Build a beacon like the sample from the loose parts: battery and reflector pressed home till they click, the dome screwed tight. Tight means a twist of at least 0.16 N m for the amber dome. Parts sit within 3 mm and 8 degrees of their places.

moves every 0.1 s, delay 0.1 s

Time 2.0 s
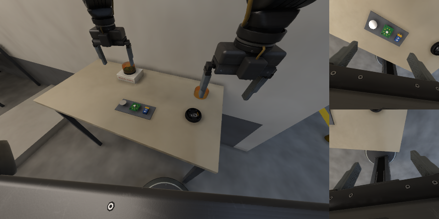C551 R540555305500600500600500493110e601488291 L448563364500600500600500493110e415494312

hold
B500500504
B500500515
B500500530
R498500500 L497500500 B500500546
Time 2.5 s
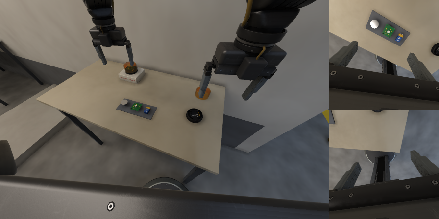C551 R540555305500600500600500493110e600488291 L448563364500600500600500493110e415494312

B500500558
L496500499 B500500568
R498499500 B500500573
B500500577
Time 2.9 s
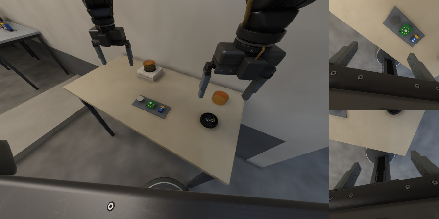C551 R540555305500600500600500493110e603488288 L448563364500600500600500493110e417494314

B500500576
B500500572
B500500565
B500500554
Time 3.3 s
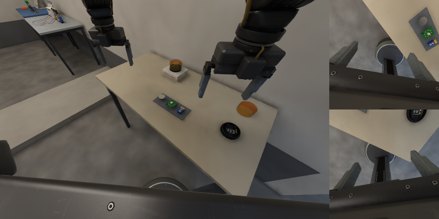C551 R539555305500600500600500493110e601488291 L448563364500600500600500493110e415494312

B500500543
R502500499 L502500500 B500500528
L503500500
hold
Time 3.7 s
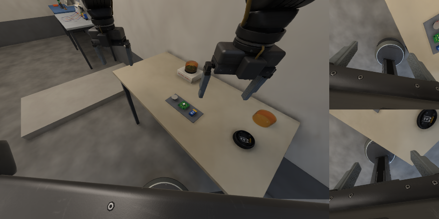C551 R540555305500600500600500493110e601488291 L448563364500600500600500493110e415494312

L503499500
hold
R500500500
hold
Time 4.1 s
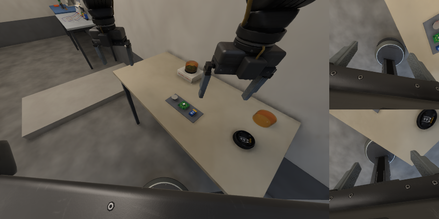C551 R540555305500600500600500493110e600488291 L448563364500600500600500493110e415494312

hold
hold
hold
R500509506500504500460e500501501
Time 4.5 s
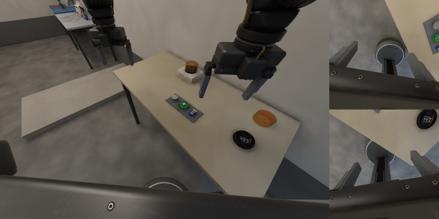C551 R540555305500600500600500493110e601488291 L448563364500600500600500493110e415494312

R500520514500508500460e499502503
R501536525500514500460e496503506
R501547534500518500460e491503508
R502556539500522500461e488512517
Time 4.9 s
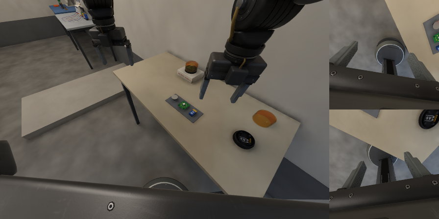C551 R540562310500600500599500483085e600489293 L448563364500600500600500493110e415494312

R501558541501524500500e489525528
R500559542501525501500e490537535
R500561543501524501500e490542536
R502560541501523500500
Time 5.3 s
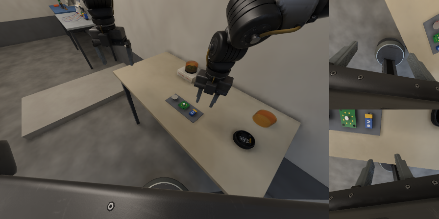C551 R540585327500600499588500452046e595497303 L448563364500600500600500493110e415494312

R503558539501521500500
R502553534501517500500
R501548529501512500500e492541520
R499538522501507500500e492533515
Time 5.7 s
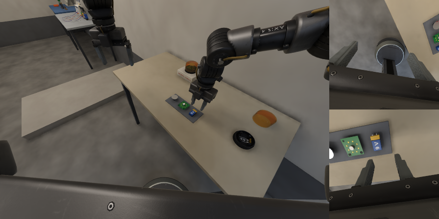C551 R541611343500600499569499428046e591515314 L448563364500600500600500493110e415494312

R499527516
R499514509
hold
hold
